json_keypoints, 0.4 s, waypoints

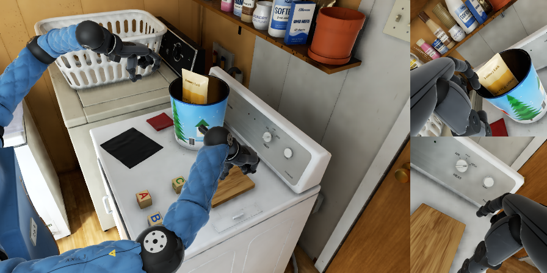R 725 -124 135, 1 10 -99, 100 -5 1, 66, tips 17 -9 123, 29 101 125, 6 44 75, -13 40 67. L 574 222 340, 25 7 -96, -93 -25 -26, 23, tips 17 -19 108, 26 -73 109, 6 -44 75, -13 -40 66. Camera 312 -605 782, 40 66 -64, 87 -49 3
{"right": {"points": [723.8, -136.6, 254.1, 682.6, -121.8, 134.4, 768.2, -126.5, 135.1], "thumb": [17.3, -9.4, 123.0], "index": [28.6, 101.5, 124.7], "middle": [5.6, 44.1, 75.0], "ring": [-13.1, 39.9, 66.9]}, "left": {"points": [543.9, 213.5, 455.9, 554.3, 216.6, 334.4, 594.2, 227.4, 345.7], "thumb": [16.9, -19.0, 108.4], "index": [26.3, -72.5, 109.2], "middle": [5.6, -44.2, 74.8], "ring": [-13.1, -40.2, 66.4]}}

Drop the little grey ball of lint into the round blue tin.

{"right": {"points": [724.1, -136.8, 253.9, 683.0, -121.9, 134.2, 768.4, -126.6, 134.9], "thumb": [17.6, -9.6, 123.0], "index": [29.2, 102.3, 124.9], "middle": [5.6, 44.1, 74.9], "ring": [-12.9, 40.0, 66.8]}, "left": {"points": [543.2, 213.7, 456.1, 551.0, 216.4, 334.1, 594.7, 228.2, 346.2], "thumb": [17.2, -16.4, 107.9], "index": [27.0, -75.9, 109.2], "middle": [5.6, -44.2, 74.3], "ring": [-13.3, -40.1, 66.0]}}
